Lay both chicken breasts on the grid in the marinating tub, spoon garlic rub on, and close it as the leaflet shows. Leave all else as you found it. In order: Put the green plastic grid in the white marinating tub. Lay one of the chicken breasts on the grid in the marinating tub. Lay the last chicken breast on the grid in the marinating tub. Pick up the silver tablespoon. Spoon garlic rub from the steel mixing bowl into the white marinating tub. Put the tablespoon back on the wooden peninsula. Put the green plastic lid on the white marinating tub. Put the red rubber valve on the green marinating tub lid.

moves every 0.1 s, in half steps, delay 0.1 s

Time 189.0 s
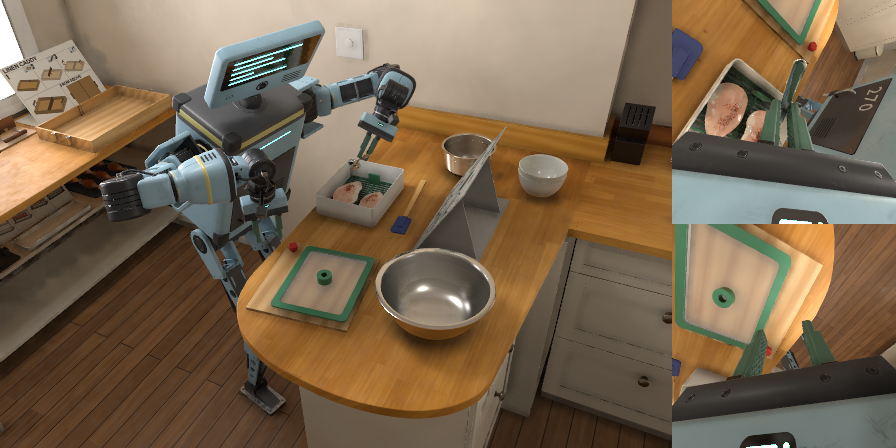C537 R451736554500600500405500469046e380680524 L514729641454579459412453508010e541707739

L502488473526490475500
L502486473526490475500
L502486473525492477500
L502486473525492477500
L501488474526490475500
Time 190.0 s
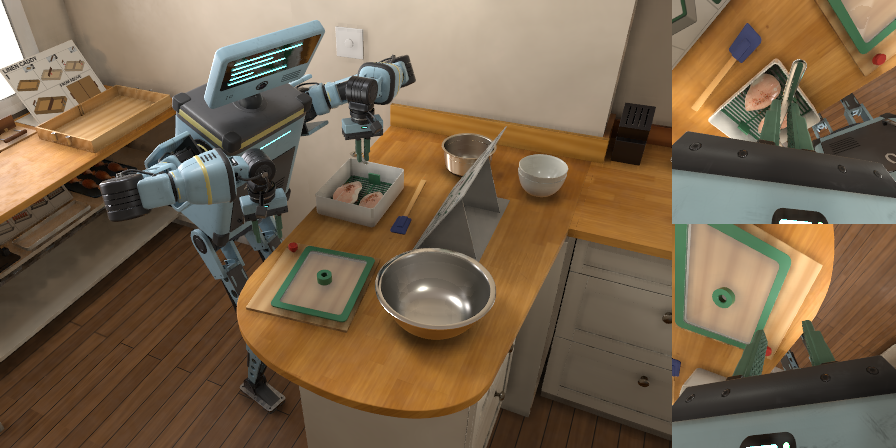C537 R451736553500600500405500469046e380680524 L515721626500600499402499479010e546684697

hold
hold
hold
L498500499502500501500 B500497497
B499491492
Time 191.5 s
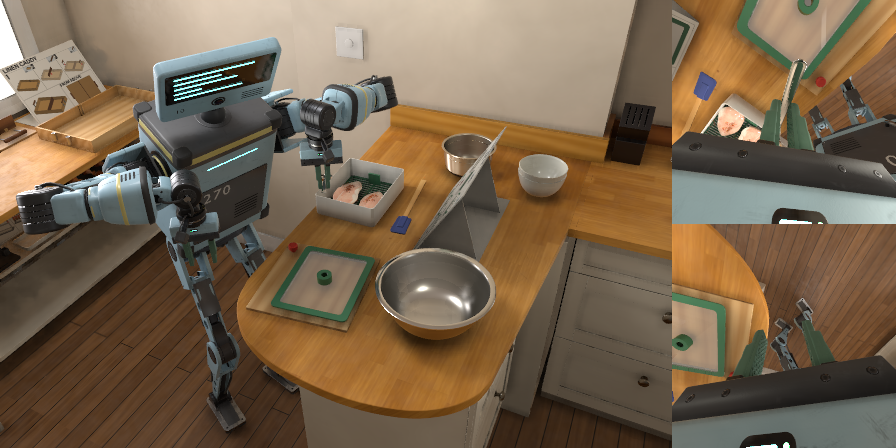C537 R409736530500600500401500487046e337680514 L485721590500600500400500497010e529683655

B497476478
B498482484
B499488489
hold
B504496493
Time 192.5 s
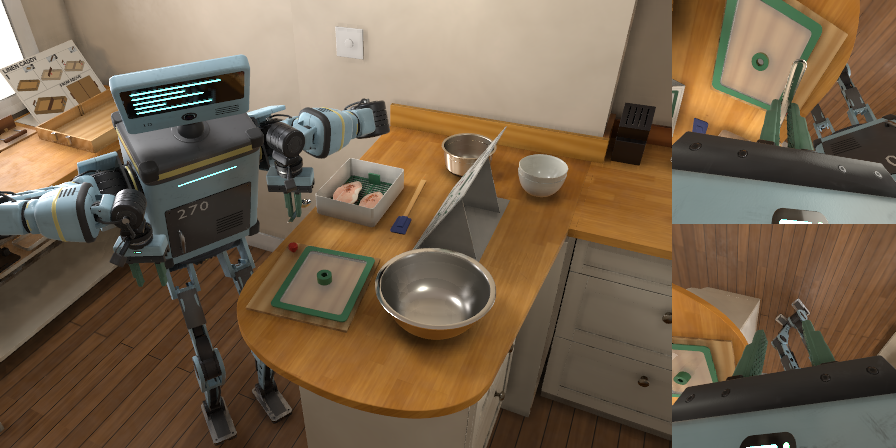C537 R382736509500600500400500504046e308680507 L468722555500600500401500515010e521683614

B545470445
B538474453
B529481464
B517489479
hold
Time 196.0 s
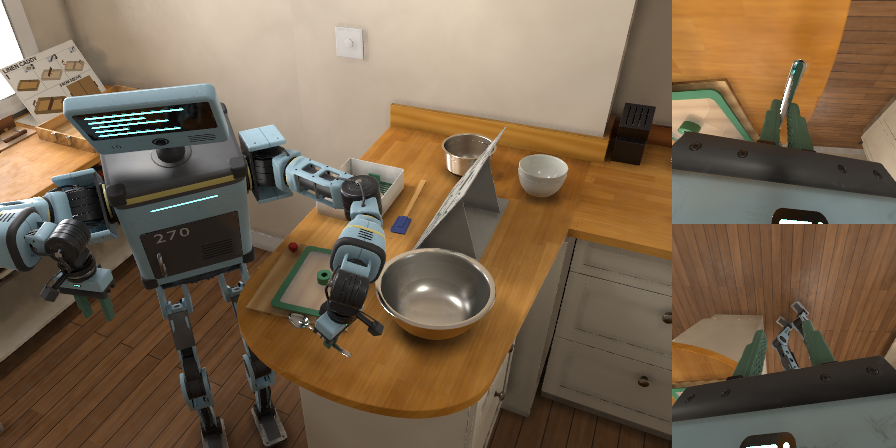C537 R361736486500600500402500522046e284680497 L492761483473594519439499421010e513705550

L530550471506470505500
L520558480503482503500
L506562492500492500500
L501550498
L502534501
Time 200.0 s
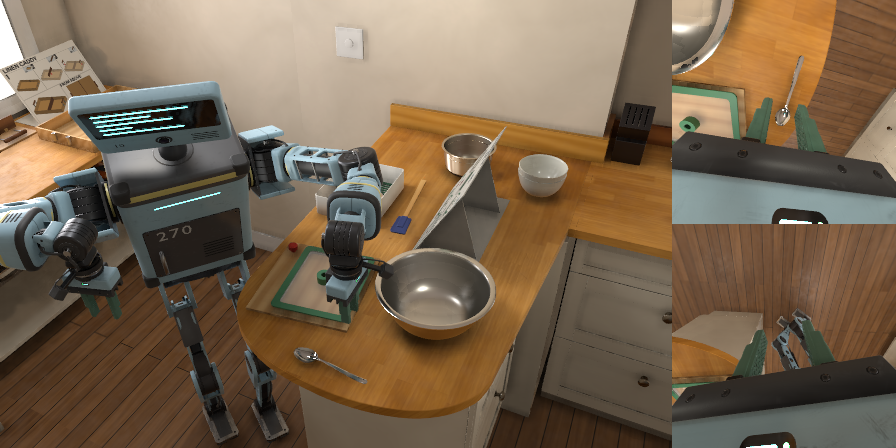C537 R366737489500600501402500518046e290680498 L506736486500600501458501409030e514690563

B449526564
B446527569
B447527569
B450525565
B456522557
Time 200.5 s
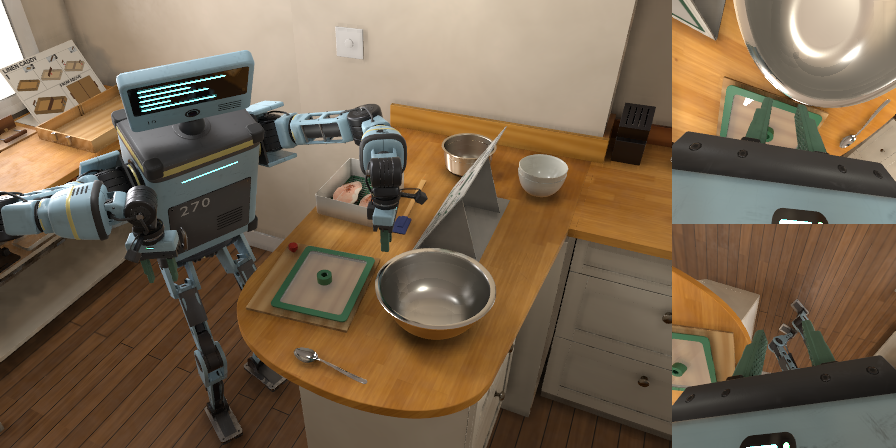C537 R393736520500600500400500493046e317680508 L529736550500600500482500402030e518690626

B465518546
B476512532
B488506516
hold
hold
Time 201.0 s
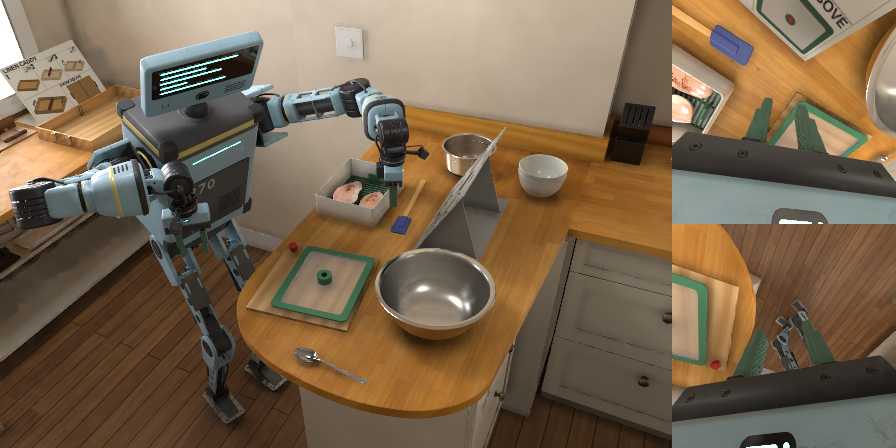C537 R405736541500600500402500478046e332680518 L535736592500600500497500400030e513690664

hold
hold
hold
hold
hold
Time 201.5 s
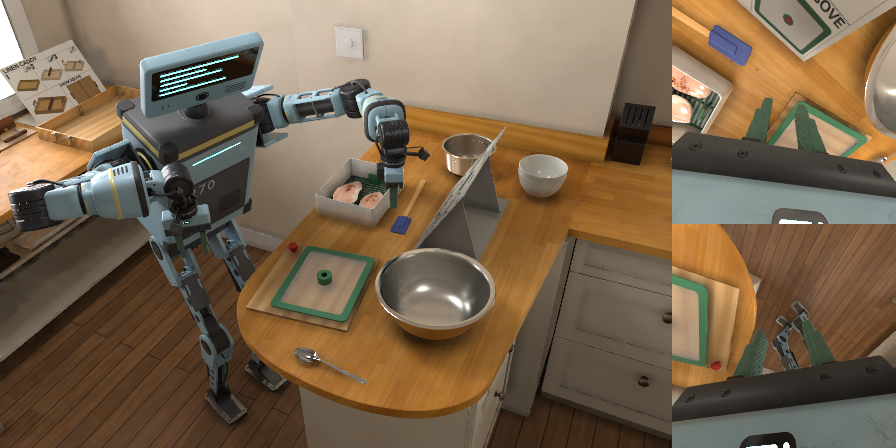C537 R405736540500600500402500478046e331680517 L535736591500600500497500400030e513690664

L494502495500500500540
L467510477500506500500
L438520456500512500500
L423526443500514500500
L422526444500514500500
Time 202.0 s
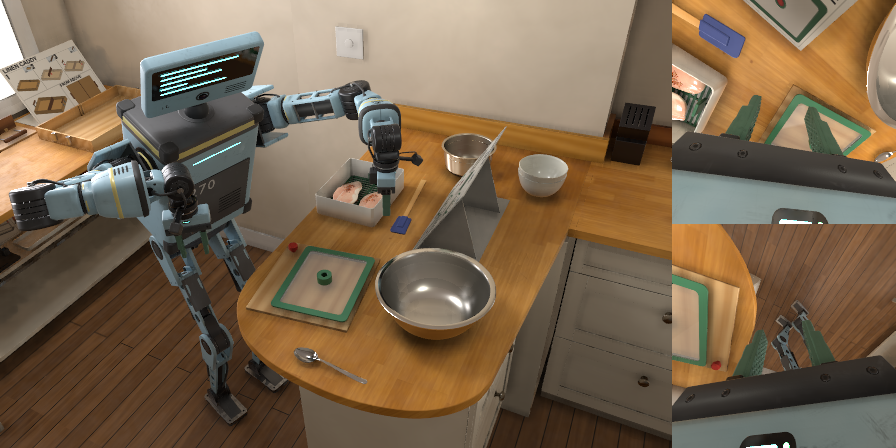C537 R405736540500600500402500478046e331680517 L528738586500600500492500400064e512690660

L423524445500514500500
L423524445499514502500
L422526444499514502500
L422526444500514500500
L422524444500514500500
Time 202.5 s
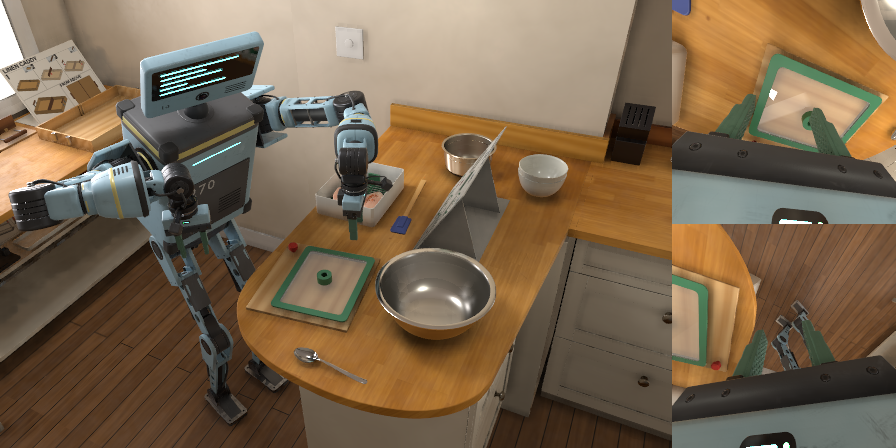C537 R405736540500600500402500478046e331680517 L507745571500600500479500402070e508693647

L423524445499514502500
L423524445499514502500e461504444
L430524449498512499500e460506445
L456514468
L485506490500502500500
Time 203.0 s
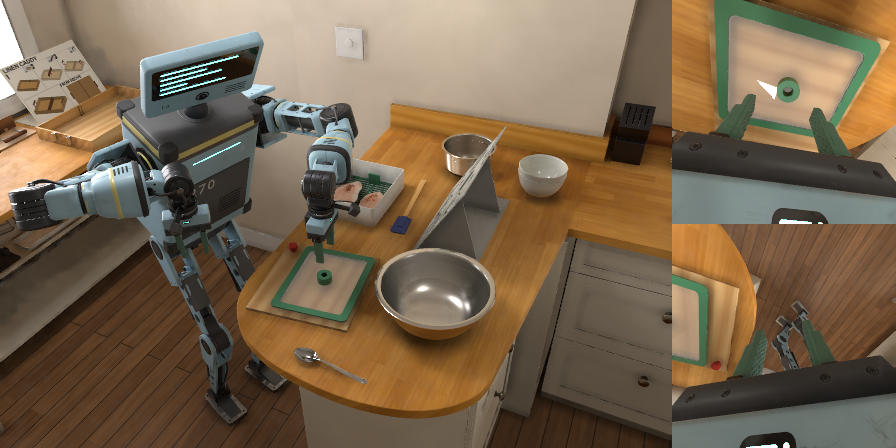C537 R405736540500600500402500478046e331679517 L486752556500600500467500406070e498695632

hold
hold
L502534504499500502503
L503566505
L505576507500500500495
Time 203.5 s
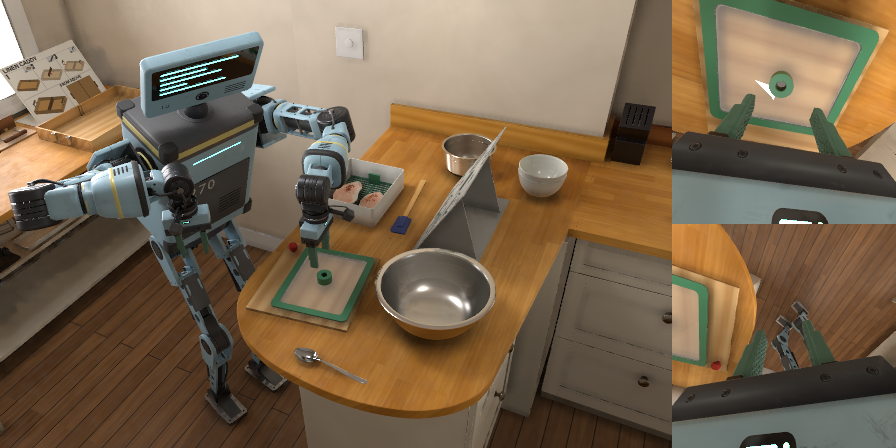C537 R405736540500600500402500478046e331679517 L484755555500600500466500406073e497697630

L505564504
L500558503
L499550502
L500530500
hold
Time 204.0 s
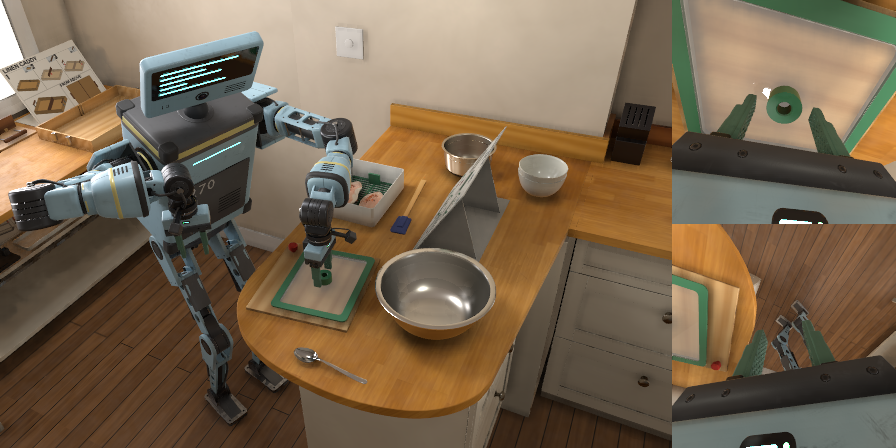C537 R405736540500600500402500478046e331680517 L485773556500600500466500406068e498706630

hold
L500500500500500500460
L500500500500500500460
L500500500500500500460
L500500500500500500460
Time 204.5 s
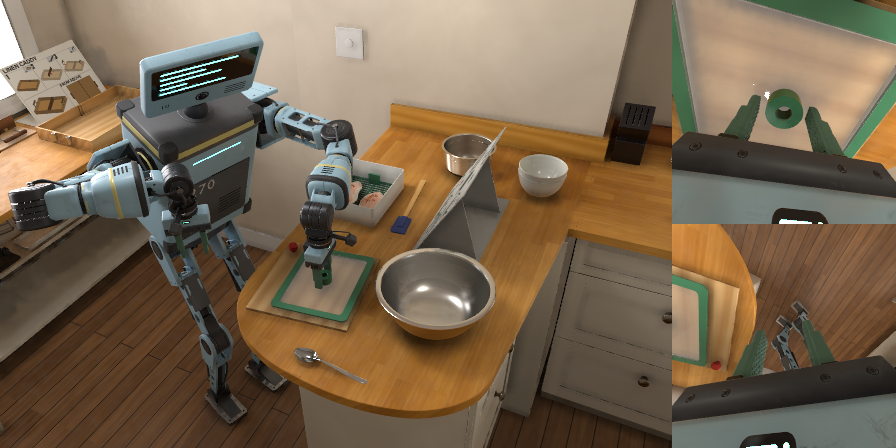C537 R405736540500600500402500478046e331680517 L485774556500600500466500406051e498707630

L500498500500500500490
L500498500500500500490
L500500500500500500490
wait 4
L502462504
L506430515
L511426543500502500500
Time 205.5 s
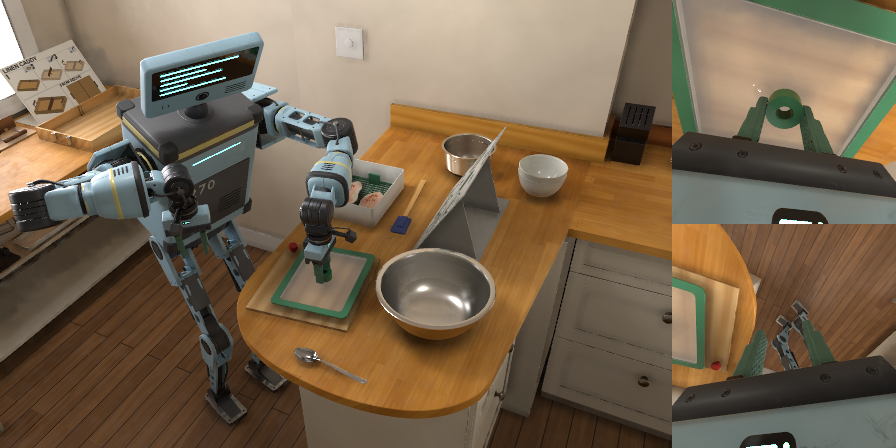C537 R405736540500600500402500478046e331680517 L485769556500600500466500406041e499706631

L516444571
L523452585500502500500
L525456592502504501500e541468585
L523462593502504501500e536472588
L524468596e532480592
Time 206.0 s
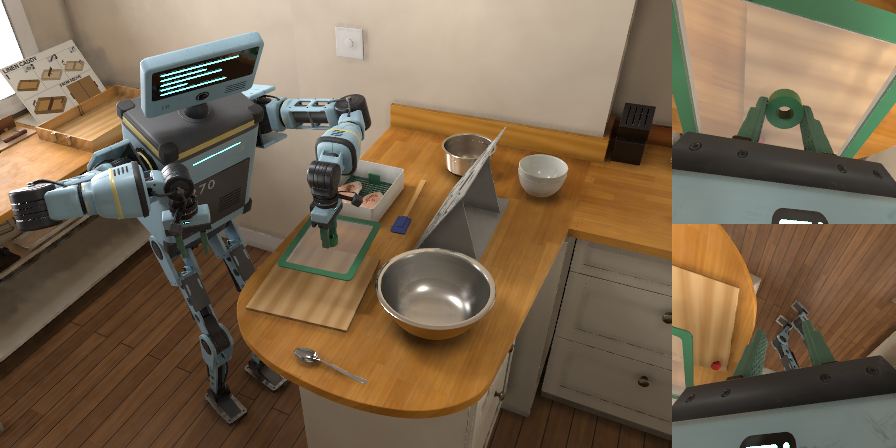C537 R405736540500600500402500478046e331680517 L490754577500600500463500407041e509695649

L524476599500504500500e528488597
L524482599e522494597
L525488600502504501500e517502601
L525494600e510502600
L525498600502502501500
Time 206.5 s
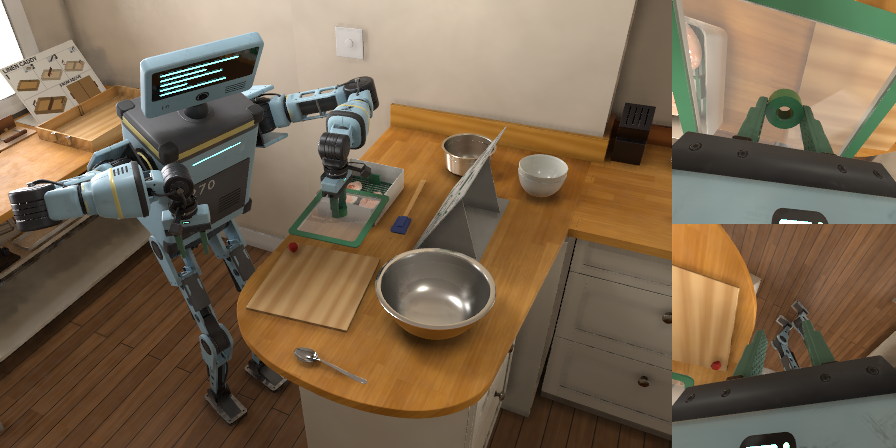C537 R405736540500600500402500478046e331680517 L497749604500600499460499408041e516693676

L525500600502504501500
L525498600
L524500602501502498500
L524500599501504498500
L524498599
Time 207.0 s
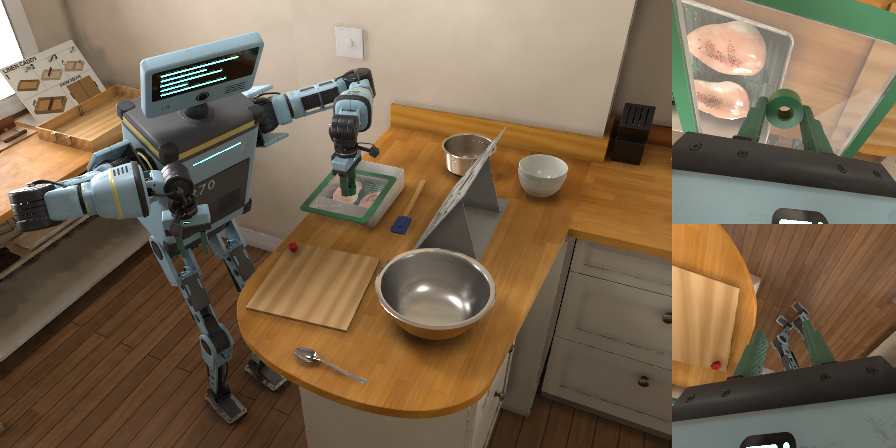C537 R405736540500600500402500478046e331680517 L504749631500600499458500409041e515697705

L525498600502502501500
L525500600502502501500
L524500599500504500500
L522498592
L515498557
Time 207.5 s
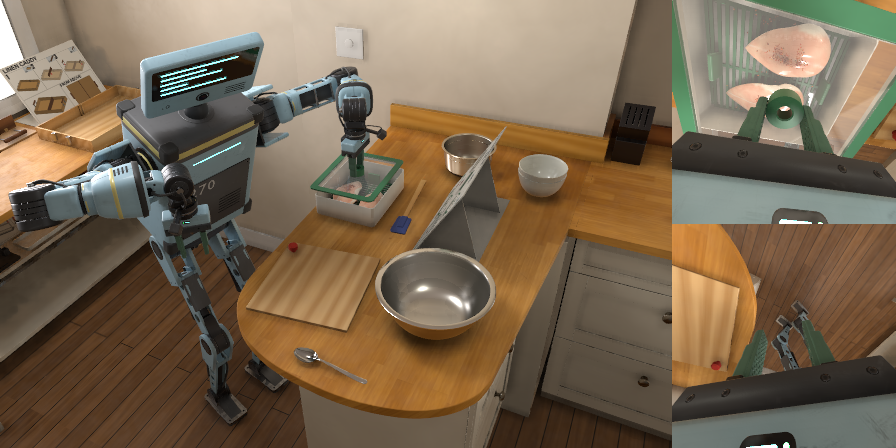C537 R405736540500600500402500478046e331680517 L511750658500600499455499411041e503705732

L506500518503500500500
hold
hold
hold
hold
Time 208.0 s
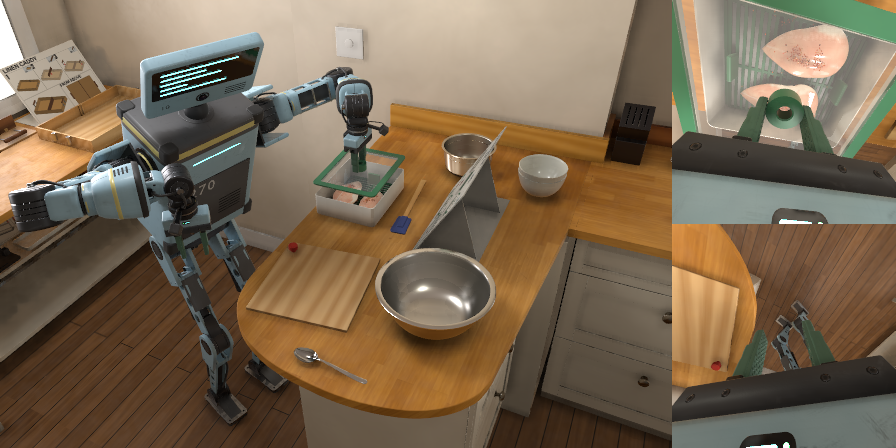C537 R405736540500600500402500478046e331680517 L512750663500600500455500411041e499707738

L498520496
L498542490501502498500
L496544492
L498534496
L500526500
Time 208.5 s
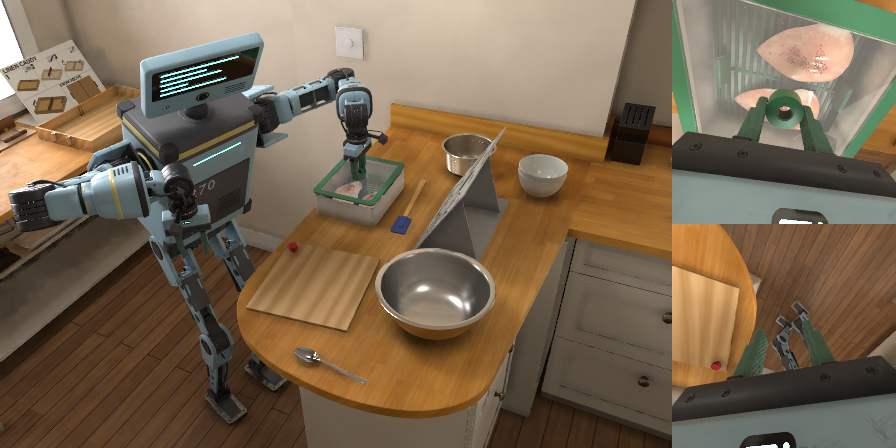C537 R405736540500600500402500478046e331680517 L512757661501600501454501411041e500708737

L499520502
L499510502
hold
hold
hold
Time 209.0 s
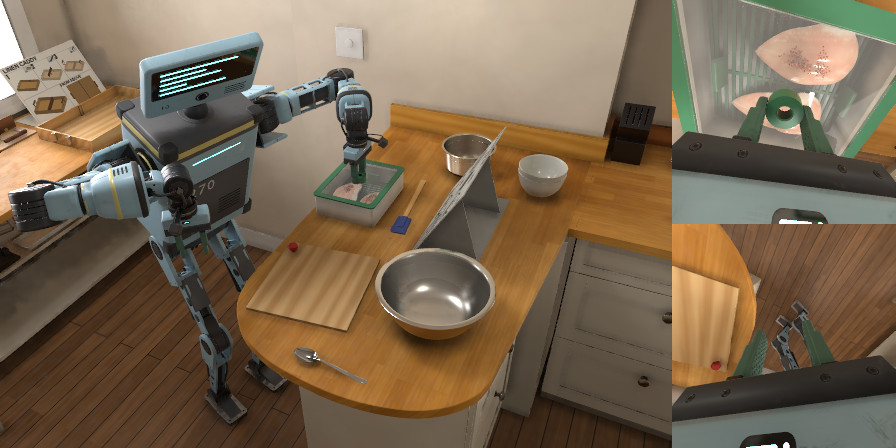C537 R405736540500600500402500478046e331680517 L512760661501600500454500411041e499709738

L500516500
L500526500
L499534502
L499540502
hold
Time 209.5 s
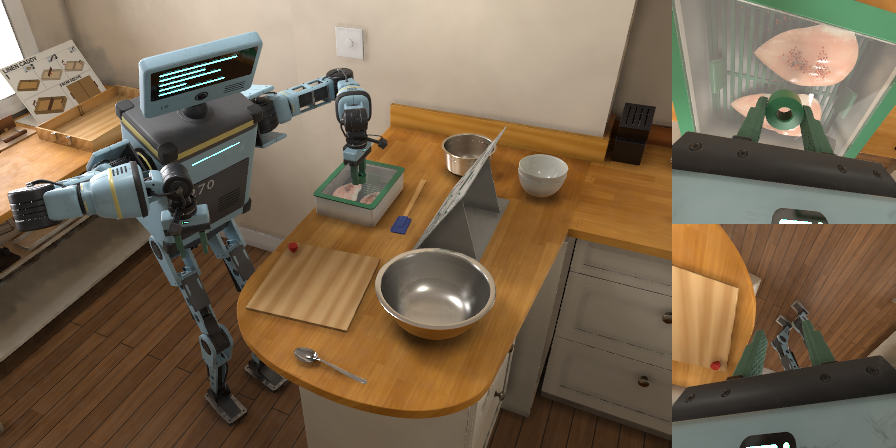C537 R405736540500600500402500478046e331680517 L512761661501600499454499411042e499709738

hold
hold
hold
L500526503
L500514503
L500504503
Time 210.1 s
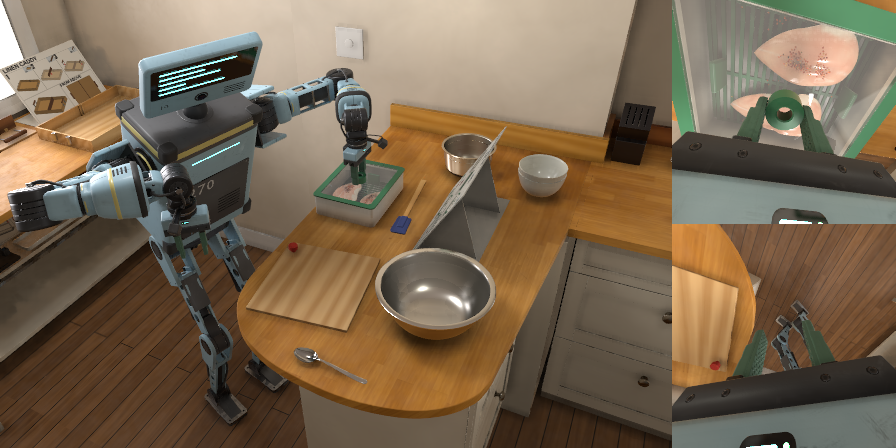C537 R405736540500600500402500478046e331680517 L512761661501600499454499411042e499709738

L500494503
L500492503
L499492502
hold
hold
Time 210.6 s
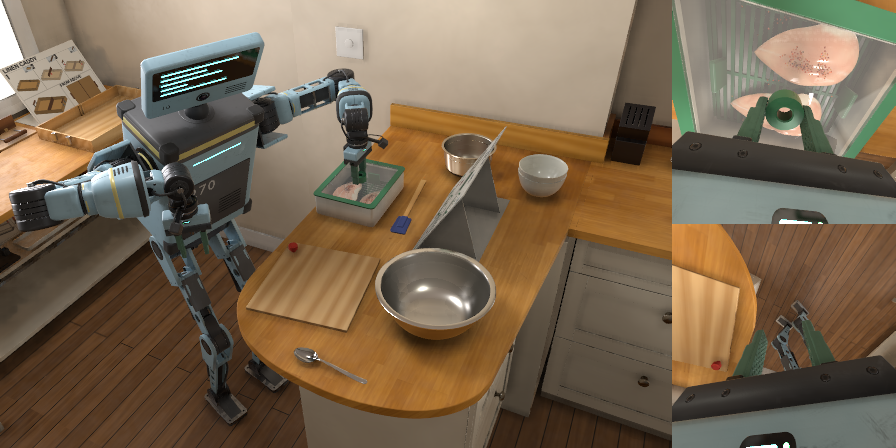C537 R405736540500600500402500478046e331680517 L512760662501600500454500411041e499709738

L500498500
L500502500502500501515
hold
L498502499
hold
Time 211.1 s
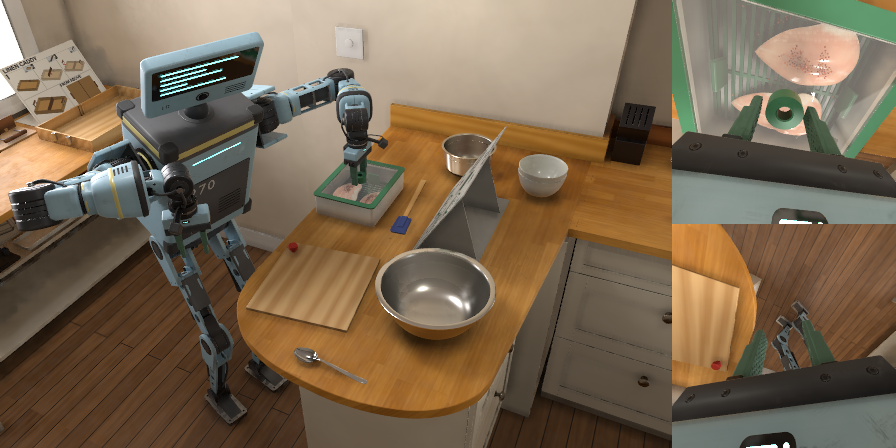C537 R405736540500600500402500478046e331680517 L512760662500600500454500411056e500709737

L500496500
L498464499
L494436492500498500494
L475442468500490500500e525474471
L454466440500484500500e538464446
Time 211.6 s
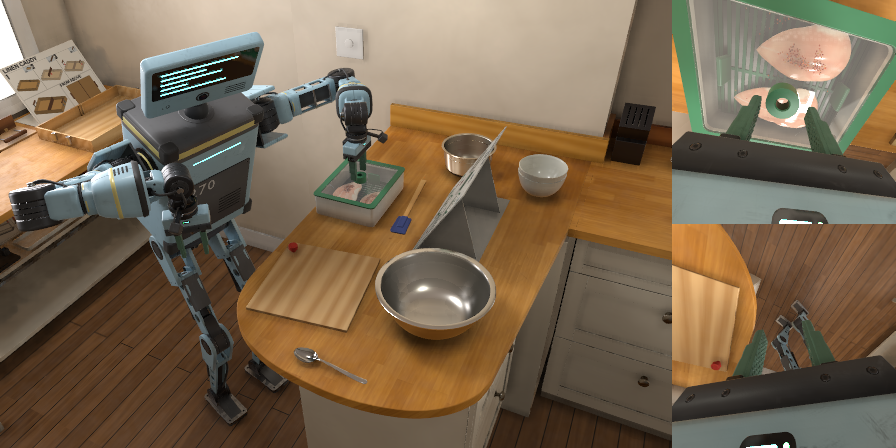C537 R405736540500600500402500478046e331680517 L511753661501600501455501411051e501708736

L444486424500480500500
L438498419500478500500
L436500417499478502500
L437500420499478502500e533462402
L437500420499478502500
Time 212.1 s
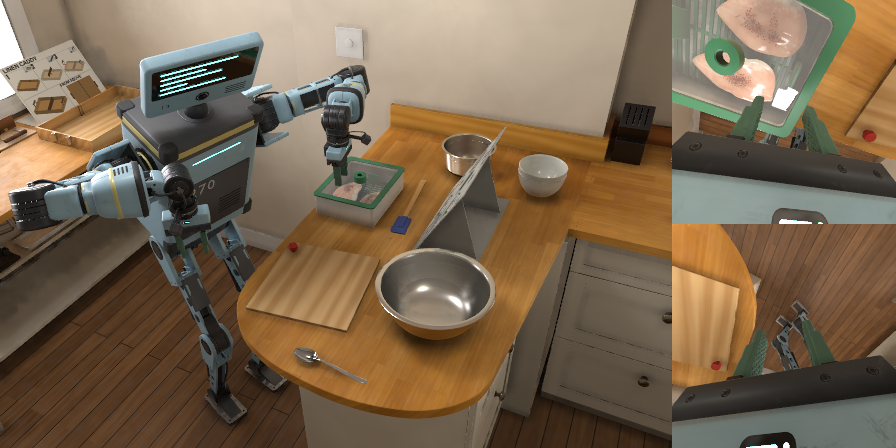C537 R405736540500600500402500478046e331679517 L496748641501600501472501404050e512699716

L438500419497478500500
L436504417499476502500
L438508419499476502500
L438516419499478502500e498484388
L439522420498478499500e491486390
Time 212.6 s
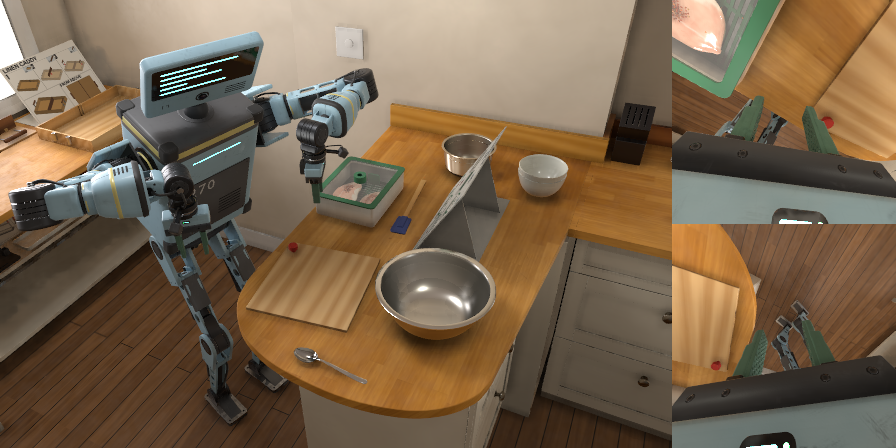C537 R405736540500600500402500478046e331679517 L479749619500600501493501400050e516691686

L441530424498478499500e484498392
L443538425499478502500e479506398
L443542425499476502500
L447542432499478502500
L467526459497488500500
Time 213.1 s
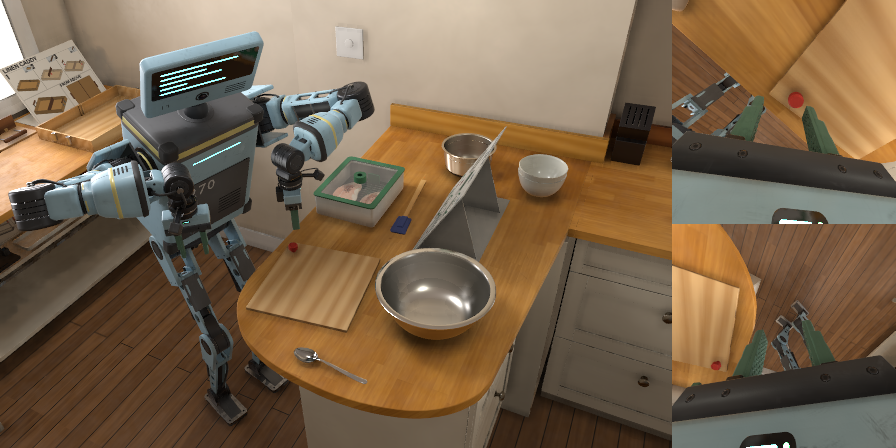C537 R405736540500600500402500478046e331679517 L462758598500600501515501401050e511690656

L490508487
hold
hold
hold
hold
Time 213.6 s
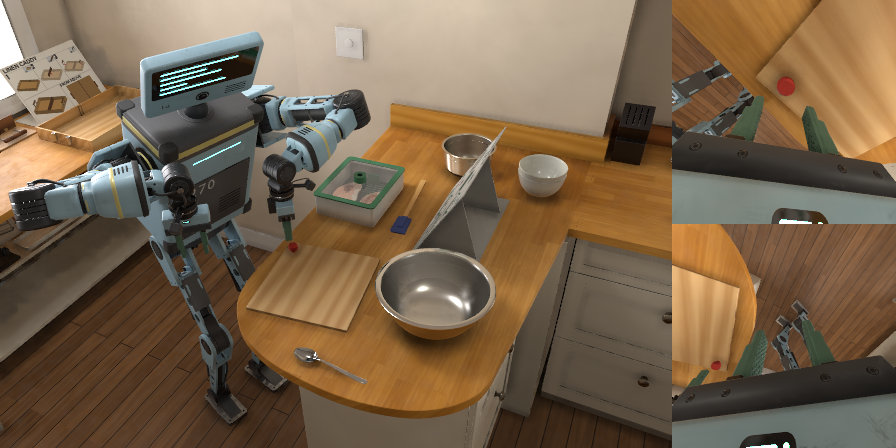C537 R405736540500600500402500478046e331680517 L458761593500600499520499402050e508692649

hold
L501500498
hold
hold
hold
L506524502502500501496
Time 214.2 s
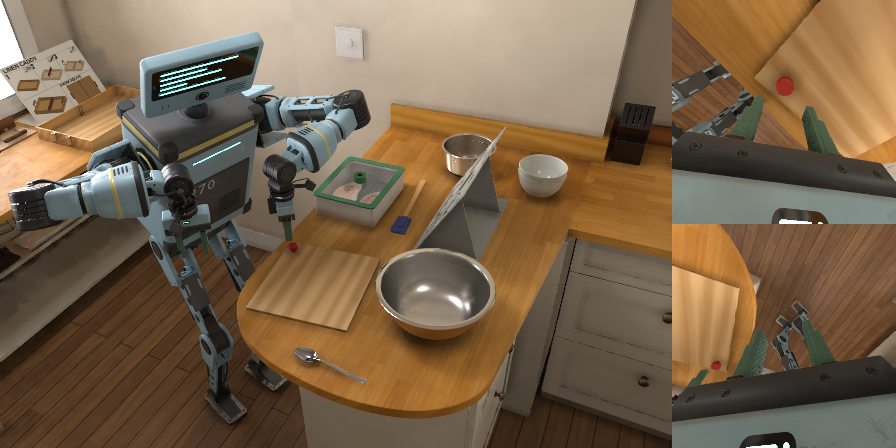C537 R405736540500600500402500478046e331680517 L458761592500600499520499402050e508692649

L510546503
L510548503
L506540502
L502536501
L500530500
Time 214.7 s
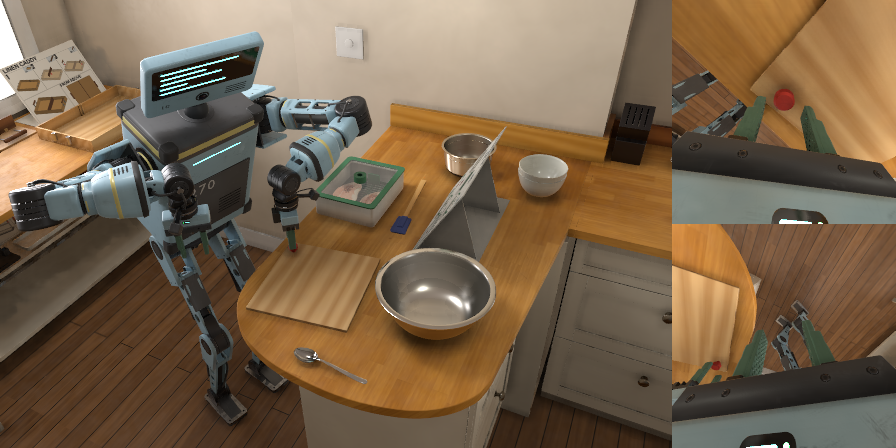C537 R405736540500600500402500478046e331680517 L460771593499600500520500402046e509698649

L500516500
hold
L500500500
L500500500500500500460
L500500500500500500460
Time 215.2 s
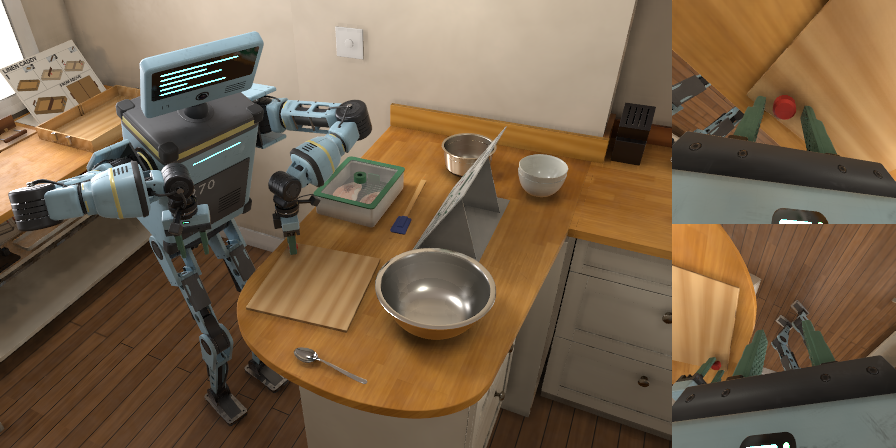C537 R405736540500600500402500478046e331680517 L460775593500600500520500402046e510700649

L500500500500500500460
L500500500500500500472
hold
hold
L503466505e499474507
L508432512
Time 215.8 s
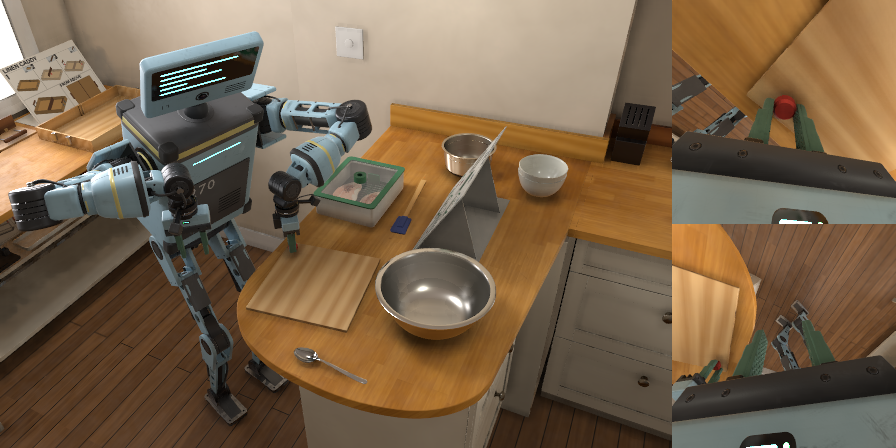C537 R405736540500600500402500478046e331680517 L460774593499600500520500402026e510700649

L521426531
L535434551
L545442562
L547448566501500498500
L548454570
